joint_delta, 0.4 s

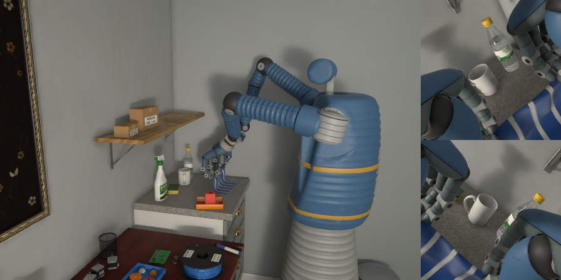R joints 130 18 -15 111 -49 25 21, 651 -448 973, 0 0 -100, 99 16 0, 0, tips 27 66 195, 38 88 199, 7 83 197, -22 83 194. L joints 103 -15 55 80 -114 -53 100, 650 -259 969, 0 0 -100, -98 21 0, 0, tips 27 -65 196, 37 -88 199, 7 -84 197, -22 -84 194. Torso joints 404. Camera 128 1709 1637, 26 -94 -21, -96 -27 0

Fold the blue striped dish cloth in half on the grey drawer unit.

R494480483525541555472500t502518493i499487495m501498499r500500500 L505499494518474497528501t502481493i499513495m500501499r500499500
